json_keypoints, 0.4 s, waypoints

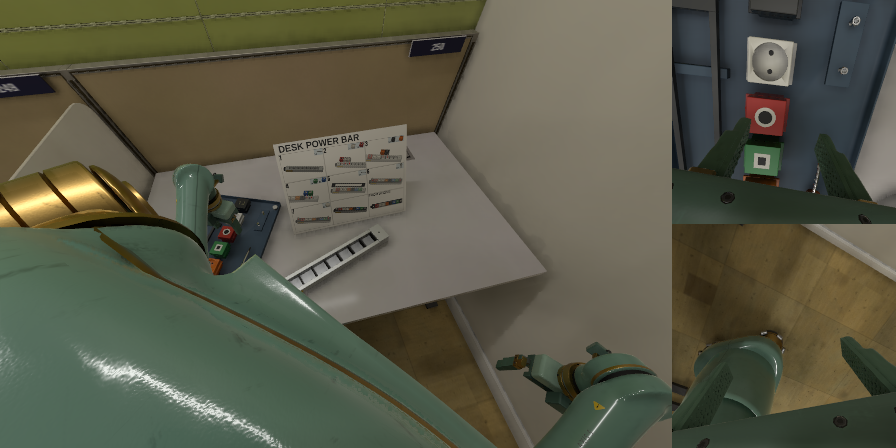R 358 -311 801, 0 0 -100, 0 -100 0, 110. L 208 555 831, 1 2 -100, 37 -93 -2, 66. Base. Head 37 56. Camera 103 44 1424, 45 34 -83, 61 -80 0
{"right": {"points": [357.8, -310.2, 921.3, 357.8, -245.7, 801.1, 357.8, -375.7, 801.6]}, "left": {"points": [207.4, 551.5, 951.0, 224.3, 514.7, 830.2, 192.5, 594.3, 831.9]}, "base": [0.0, 0.0, 0.000], "head": [0.650, 0.970]}

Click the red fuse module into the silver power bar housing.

{"right": {"points": [357.8, -310.9, 921.3, 357.7, -245.8, 801.3, 357.8, -375.8, 801.2]}, "left": {"points": [202.9, 574.8, 952.7, 223.5, 535.6, 833.2, 181.4, 610.3, 832.2]}, "base": [0.0, 0.0, 0.001]}
